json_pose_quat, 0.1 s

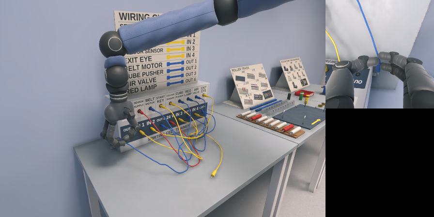R 819 -85 106, 5 -2 -100, 22 98 -1, 0, tips 0 -13 159, 15 5 160, -15 12 160. Base. Camera 294 329 493, 58 -74 -36, -79 -61 -1
{"arm": {"position": [0.819, -0.085, 0.106], "rotation": [0.024, 0.111, 0.994, -0.007], "gripper": 0.000, "thumb": [0.000, -0.013, 0.159], "index": [0.015, 0.005, 0.160], "middle": [-0.015, 0.012, 0.160]}, "base": [0.000, 0.000, 0.000]}

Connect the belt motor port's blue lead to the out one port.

{"arm": {"position": [0.817, -0.119, 0.103], "rotation": [0.026, 0.133, 0.991, -0.004], "thumb": [0.000, -0.011, 0.157], "index": [0.015, 0.003, 0.159], "middle": [-0.015, 0.009, 0.159]}}
